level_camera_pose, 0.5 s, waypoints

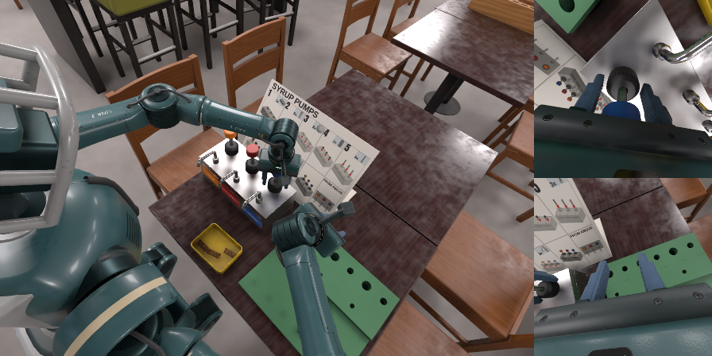R 201 608 289, 58 71 41, 58 0 -81, 44. L 79 708 475, 0 100 0, -99 0 15, 55. Base. Camera 850, 6 82 57, 100 -7 0
R550652322558571541558500419044 L520677369500600500401500515055 B500500500

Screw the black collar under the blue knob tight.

L520677369500600500433500426055
